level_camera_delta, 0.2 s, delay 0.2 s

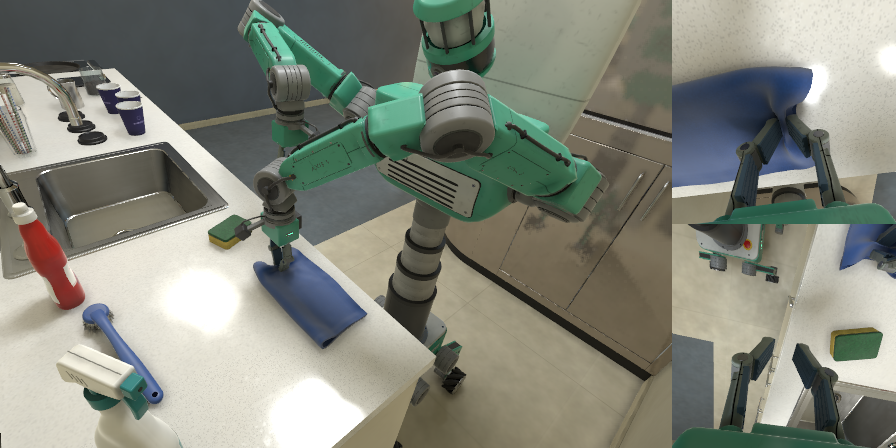R -88 427 794, -1 100 1, -76 0 -65, 24. L -91 559 597, 0 100 -1, -65 0 76, 7. Base. Camera 1485, 4 59 81, 100 -6 0

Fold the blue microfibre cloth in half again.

R499500500 L506484493506500504498 B500500500
